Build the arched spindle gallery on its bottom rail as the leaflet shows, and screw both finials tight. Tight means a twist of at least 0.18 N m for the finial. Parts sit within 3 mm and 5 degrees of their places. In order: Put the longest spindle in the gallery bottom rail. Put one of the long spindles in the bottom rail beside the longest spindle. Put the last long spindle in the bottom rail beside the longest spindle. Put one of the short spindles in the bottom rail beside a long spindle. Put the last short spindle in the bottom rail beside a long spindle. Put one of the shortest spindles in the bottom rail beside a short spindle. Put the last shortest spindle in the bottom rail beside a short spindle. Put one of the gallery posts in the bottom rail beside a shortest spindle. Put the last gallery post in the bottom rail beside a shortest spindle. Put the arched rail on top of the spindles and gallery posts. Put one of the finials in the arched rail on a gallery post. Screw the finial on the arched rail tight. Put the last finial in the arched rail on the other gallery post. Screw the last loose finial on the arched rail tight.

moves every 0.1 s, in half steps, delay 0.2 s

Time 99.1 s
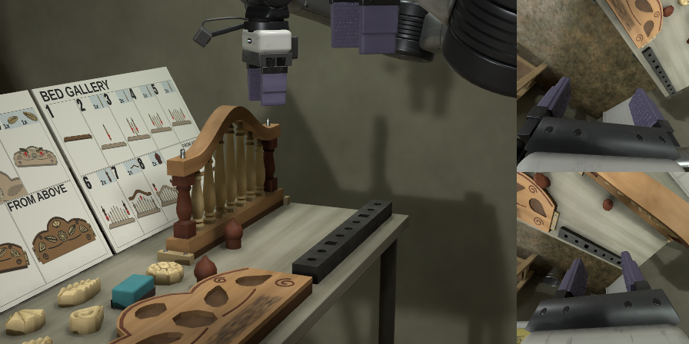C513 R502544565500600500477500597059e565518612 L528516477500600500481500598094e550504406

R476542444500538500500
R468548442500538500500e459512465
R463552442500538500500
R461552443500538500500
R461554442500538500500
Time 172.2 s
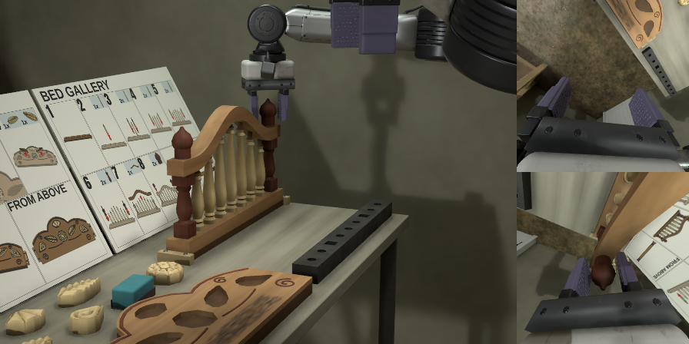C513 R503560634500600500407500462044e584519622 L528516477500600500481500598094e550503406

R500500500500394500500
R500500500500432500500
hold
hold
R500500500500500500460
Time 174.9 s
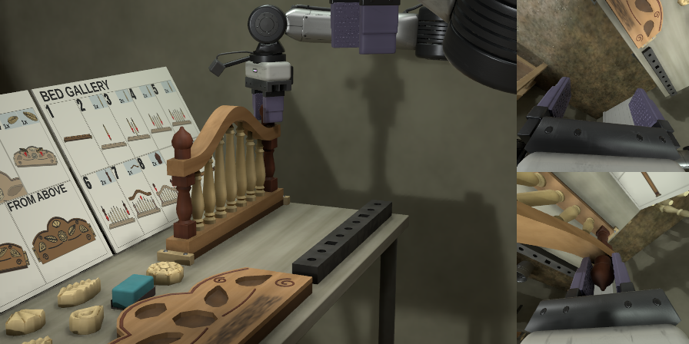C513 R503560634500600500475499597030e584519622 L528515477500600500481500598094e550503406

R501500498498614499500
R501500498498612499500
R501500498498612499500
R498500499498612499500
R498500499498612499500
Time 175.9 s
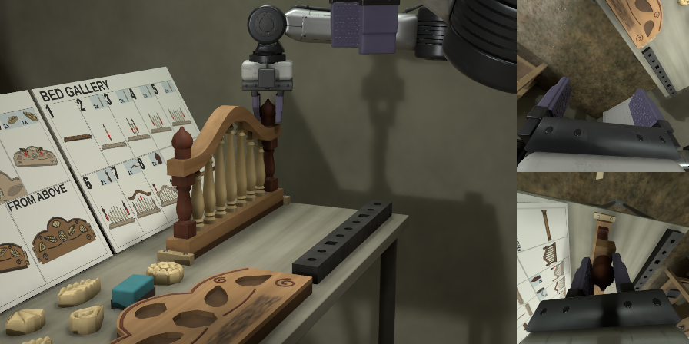C513 R503560634500600500596500473030e584519622 L528516477500600500481500598094e550503406

R500500500500612500500
R500500500500606500500
R500500500500568500500
hold
R500500500500504500500
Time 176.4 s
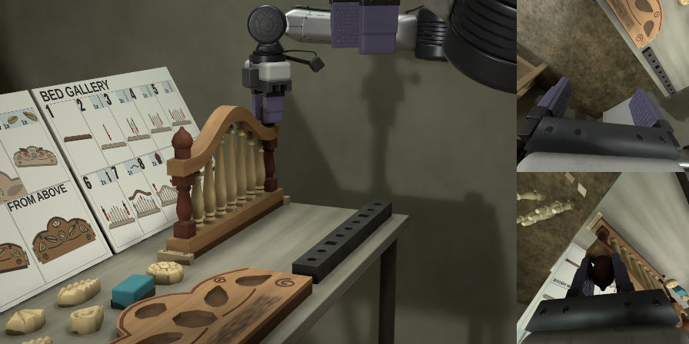C513 R503561634500600500539500408030e584520622 L528516477500600500481500598094e550503406

hold
hold
R500500500500500500514
hold
hold
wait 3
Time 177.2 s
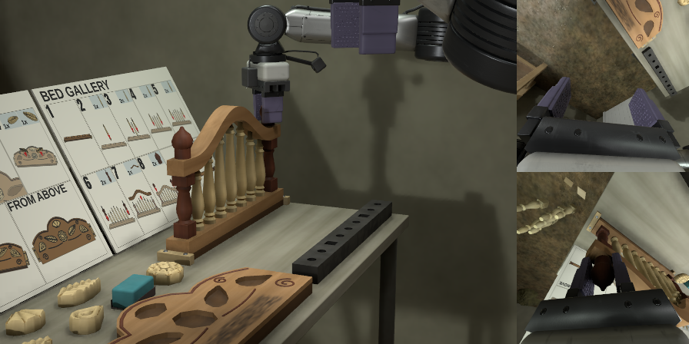C513 R503561634500600500537500407039e584520622 L528516477500600500481500598094e550503406

R500500500500492500500
R500500500500454500500
R500500500500412500500
R500500500500392500500e499494502
R500500500500388500500
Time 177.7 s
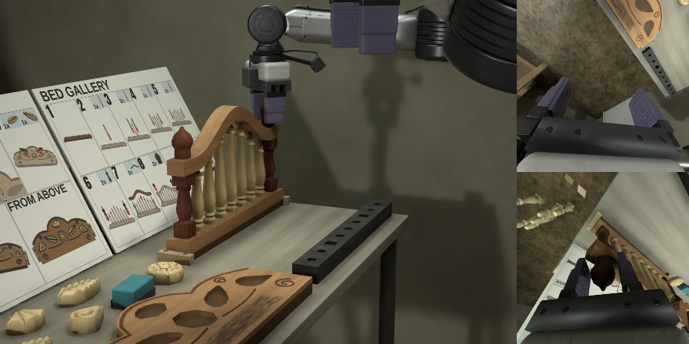C513 R503561634500600500557500418044e584520622 L528516477500600500481500598094e550503406

R500498500500388500500
R500500500498386499500
R500500500498386499500
R500500500500388500500
R500500500499388502500
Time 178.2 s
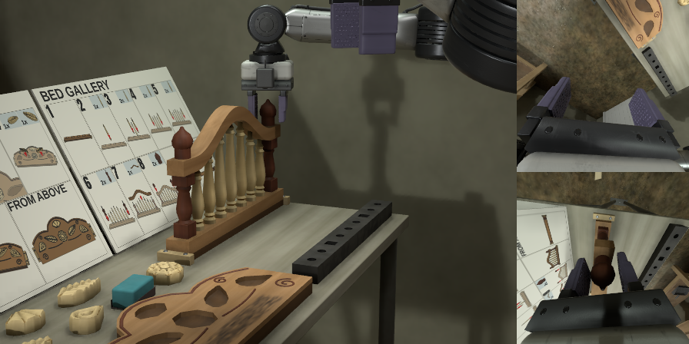C513 R503560634500600500600500508044e583519622 L528516477500600500481500598094e550503406

R500500500499386502500
R500500500500386500500
R500500500500388500500
R500500500500388500500
R500500500500388500500
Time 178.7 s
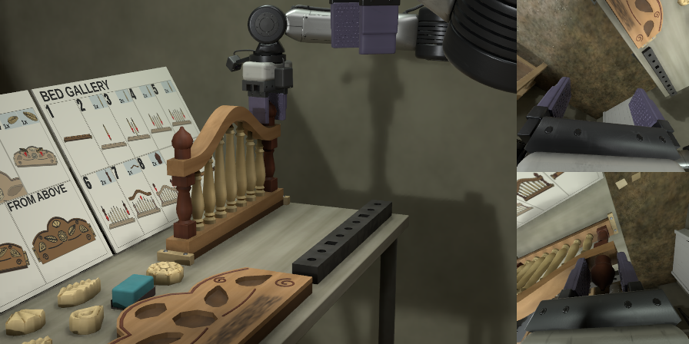C513 R503560634500600500543500590044e584519622 L528516477500600500481500598094e550503406

R500500500500386500500
R500500500500386500500e501494503
R500500500500386500500
R500500500500388500500
R500502500500388500500
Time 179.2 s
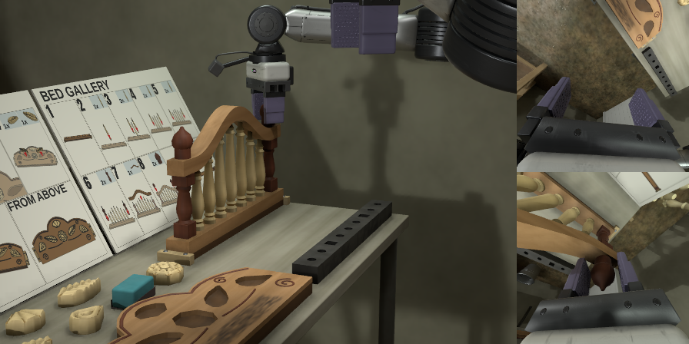C513 R503560634500600500443500582044e584519622 L528515477500600500481500598094e550503406

R500500500499388502500
R500498500499388502500
R500498500500388500500
R500500500500386500500
R500502500500386500500
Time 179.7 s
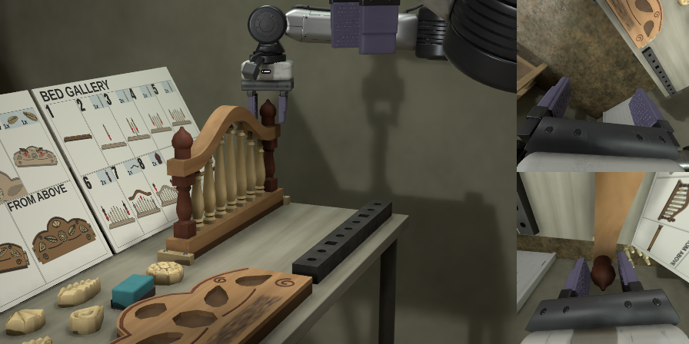C513 R503560634500600500400500493044e584519622 L528516477500600500481500598094e550503406

R500500500500388500500
R500500500500394500500
R500500500500432500500
hold
R500500500500496500500
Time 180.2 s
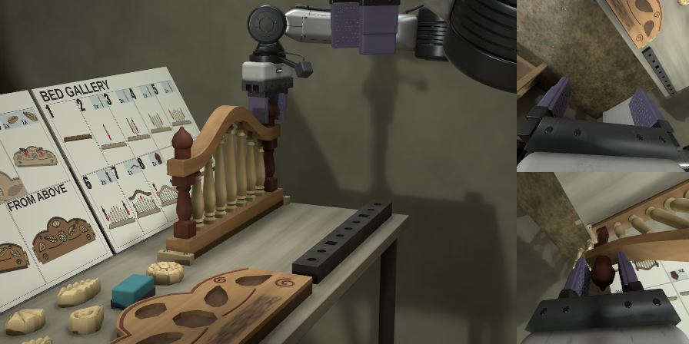C513 R503561634500600500451500413044e584519622 L528516477500600500481500598094e550503406

R500500500500500500460
R500500500500500500460
R500500500500500500460
hold
R500500500500502500461
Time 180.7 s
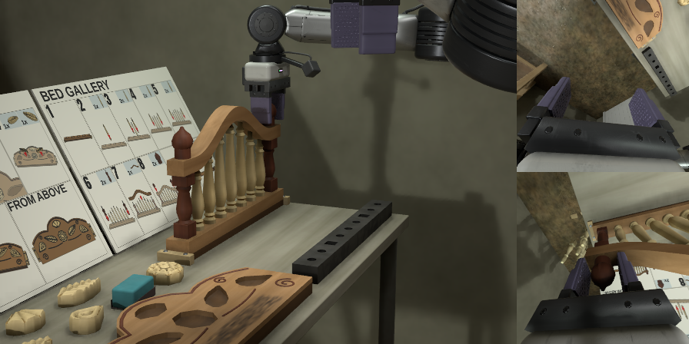C513 R503561634500600500455500411039e584519622 L528516477500600500481500598094e550503406

hold
R500500500500508500500
R500500500500546500500
R500500500500588500500
R500500500500608500500e501494503
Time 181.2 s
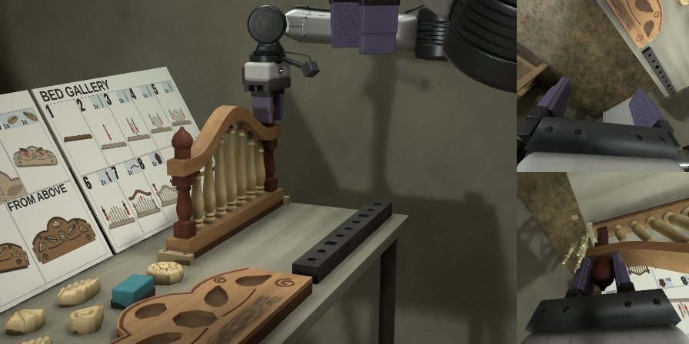C513 R503561634500600500443500418031e584519622 L528516477500600500481500598094e550503406

R500500500500612500500
R500500500500614500500
R500500500501612498500
R500500500501614498500
R500500500500614500500
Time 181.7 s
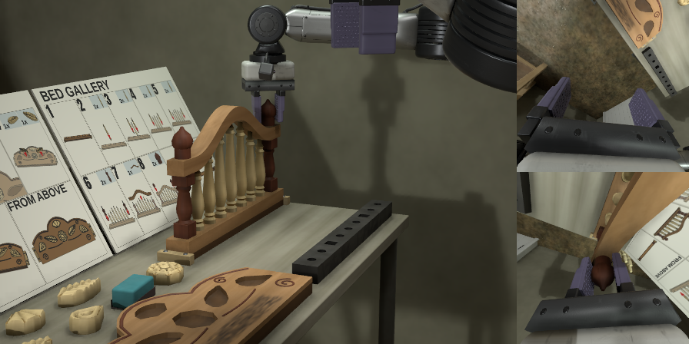C513 R503561634500600500400500506031e584519622 L528516477500600500481500598094e550503406

R500500500500614500500
R500500500499612497500
R500500500499612497500
R501500498500614500500
R503500499500614500500
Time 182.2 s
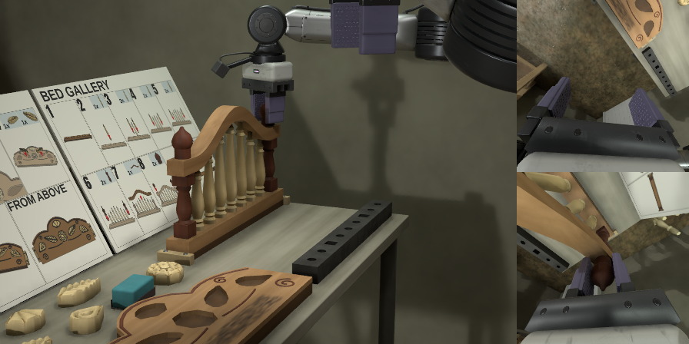C513 R503561634500600500455500589031e584519622 L528516477500600500481500598094e550503406

R500500500498614499500
R500500500498612499500e498494499 Le502500501
R501500498498612499500
R501500498498614499500
R501500498498614499500
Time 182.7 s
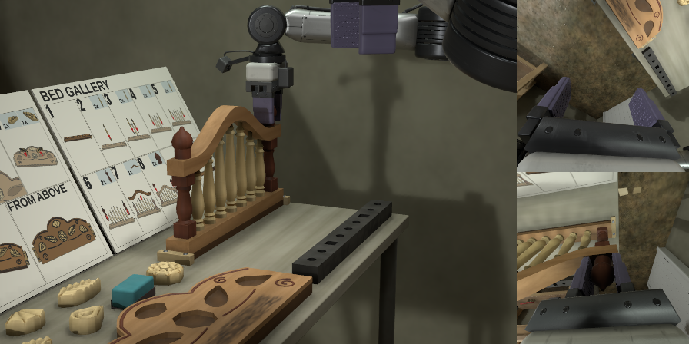C513 R503561634500600501555500584031e584519622 L528516477500600500481500598094e550503406

R500500500500612500500
R500500500500614500500
R500500500500614500500
R500500500500614500500
R500500500500612500500
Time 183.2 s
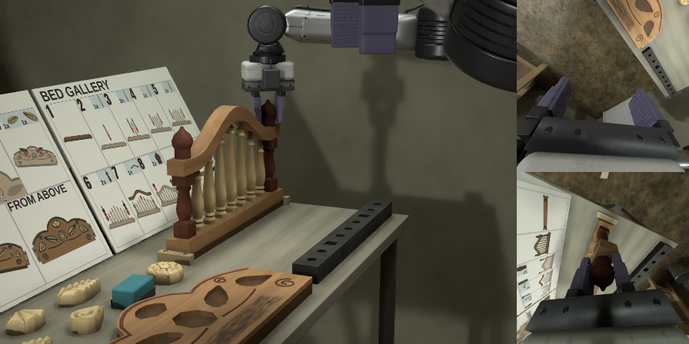C513 R503561634500600500600500494031e584519622 L528516477500600500481500598094e550503406

R500500500500612500500
R500500500500614500500
R500500500500606500500
R500500500500568500500
hold
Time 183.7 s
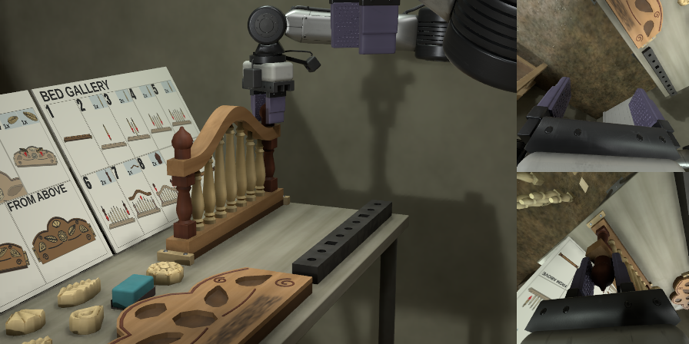C513 R503561634500600500547500412031e584520622 L528516477500600500481500598094e550503406

hold
hold
R500500500500500500514
R500500500500500500513
hold
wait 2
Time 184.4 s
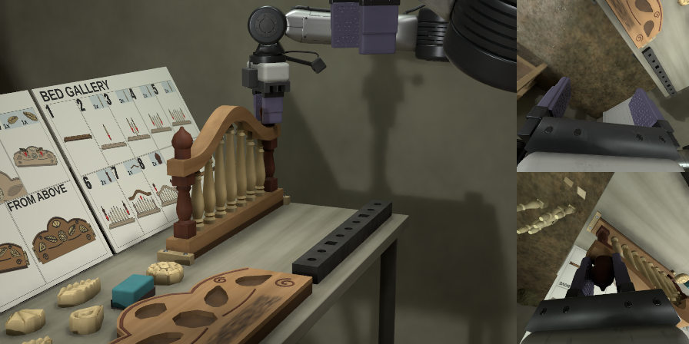C513 R503561634500600500537500407038e584520622 L528516477500600500481500598094e550503406

hold
R500500500500476500500
R500500500500430500500
R500500500500398500500
R500500500500388500500e499494502
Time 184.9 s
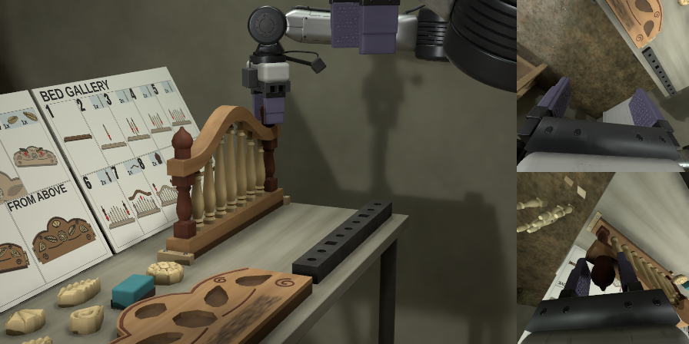C513 R503561634500600500549500413044e584520622 L528516477500600500481500598094e550503406

R500500500500386500500
R500500500500388500500
R501500498500388500500
R501500498498386499500
R500500500500386500500
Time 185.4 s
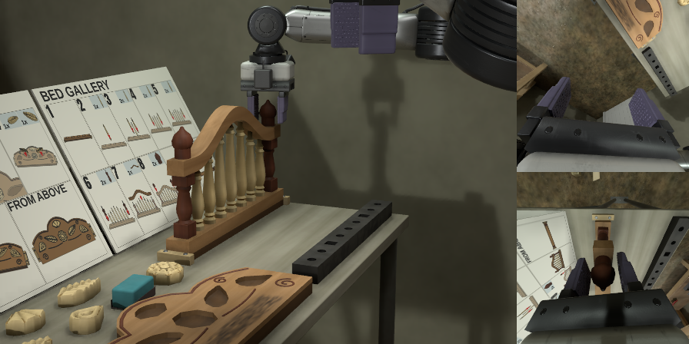C513 R503561634500600500600500497044e584519622 L528516477500600500481500598094e550503406

R497500501500386500500
R500500500500388500500
R500500500500388500500
R500500500500388500500
R500500500500386500500
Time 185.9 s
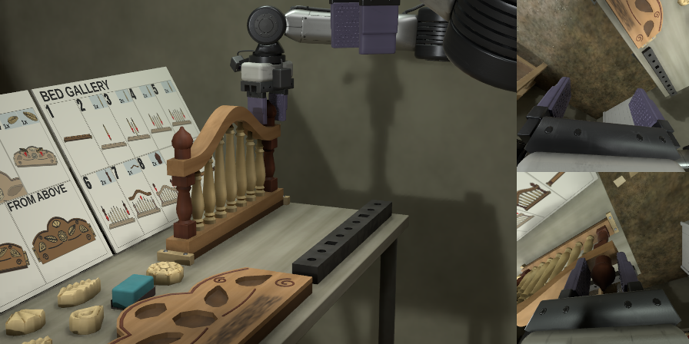C513 R503561634500600500553500585044e584519622 L528516477500600500481500598094e550503406

R500500500500386500500
R500500500500388500500
R500500500500388500500e500494500 Le502500501
R500500500500388500500
R500498500498388499500
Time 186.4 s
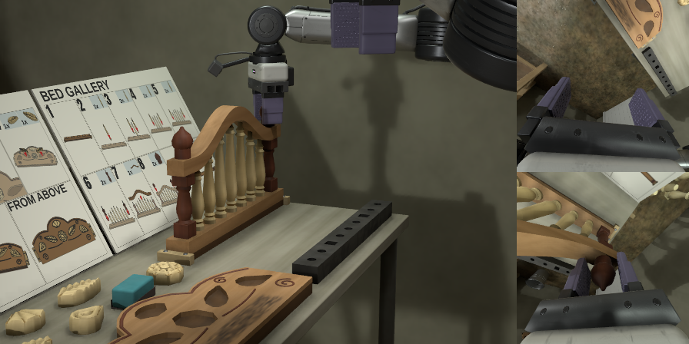C513 R503561634500600500453500588044e584519622 L528516477500600500481500598094e550503406

R502500501498388499500
R500500500499386502500
R500500500499386502500
R500500500500412500500
R500500500500456500500
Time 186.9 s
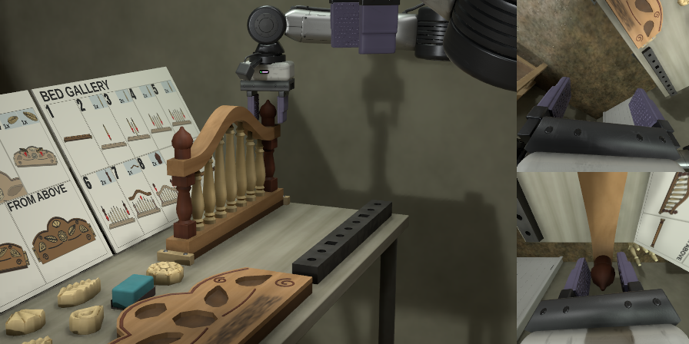C513 R503561634500600500400500503044e584519622 L528516477500600500481500598094e550503406

hold
hold
R500500500500500500493
hold
hold
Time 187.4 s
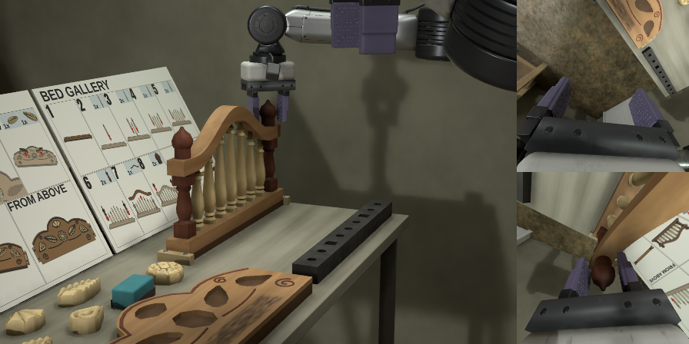C513 R503561634500600500404500473044e584519622 L528516477500600500481500598094e550503406

hold
R500500500500502500493
hold
R500500500500500500493
hold
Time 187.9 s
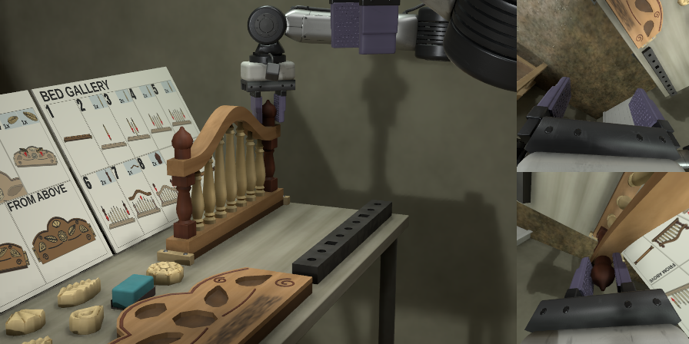C513 R503561634500600500403500474032e584519622 L528516477500600500481500598094e550503406

R500500500500500500493
hold
R500500500500524500500
R500500500500570500500
R500500500500602500500
R500500500501612498500
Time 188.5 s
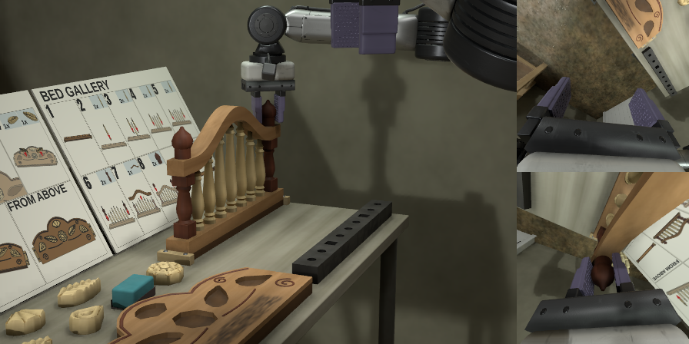C513 R503561634500600500400500497031e584519622 L528516477500600500481500598094e550503406

R500500500501612498500
R500500500501614498500
R500500500501614498500e499494502
R500500500501614498500 Le498506504
R500500500500614500500
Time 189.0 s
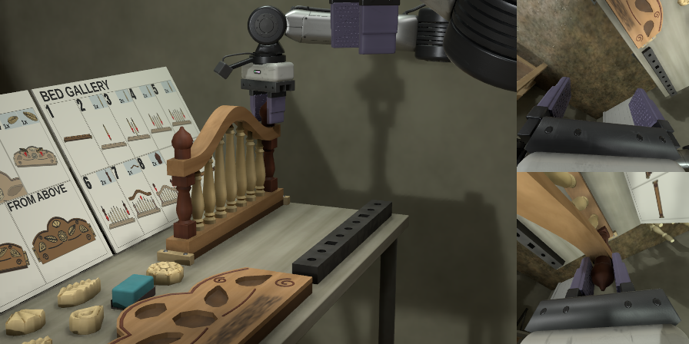C513 R503561634500600500446500584031e584519622 L528515477500600500481500598094e550503406

R502500501500612500500
R502500501500612500500
R500500500498614499500
R500500500498614499500
R501500498500614500500
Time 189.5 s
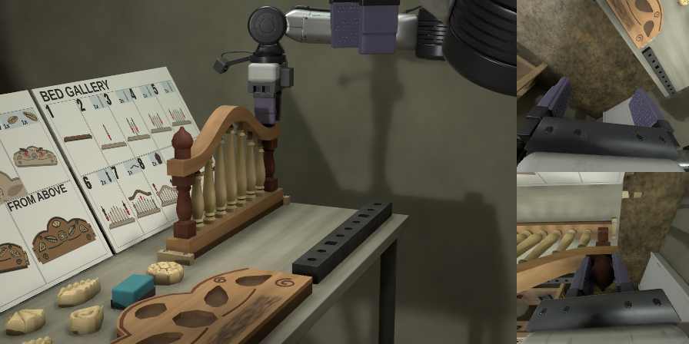C513 R503561634500600500546500589031e584519622 L528516477500600500481500598094e550504406

R501500498500614500500
R500500500498612499500
R500500500498610499500
R501500498500604500500
R501500498501596498500
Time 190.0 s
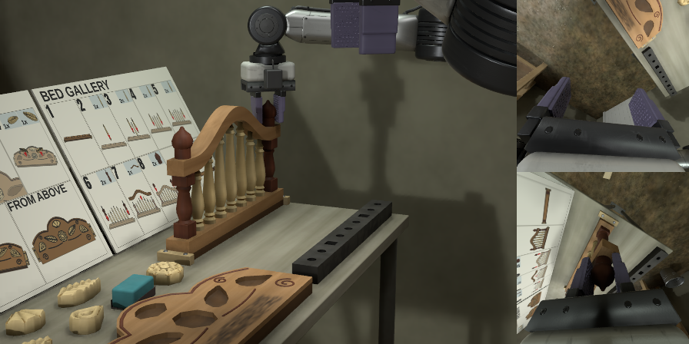C513 R503561634500600500600500506031e584520622 L528516477500600500481500598094e550504406

R501500498501586498500e497496501
R498500499500578500500
R499500502500570500500
R500500500500560500500
R500500500500552500500
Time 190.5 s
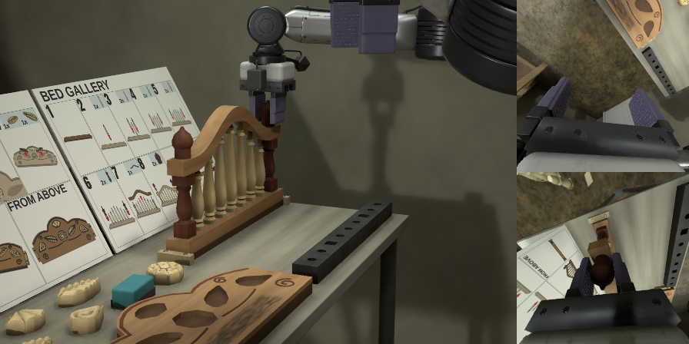C513 R503561634500600500577500436032e584519622 L528516477500600500481500598094e550504406

R500500500500536500500
R502500501500518500500
hold
hold
R500500500500502500514
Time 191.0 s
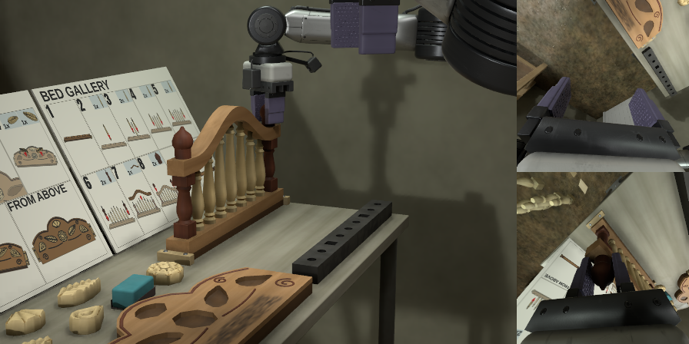C513 R503561634500600500558500419030e584519622 L528516477500600500481500598094e550504406

hold
hold
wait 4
R500500500500502500500
R500498500
R500478500
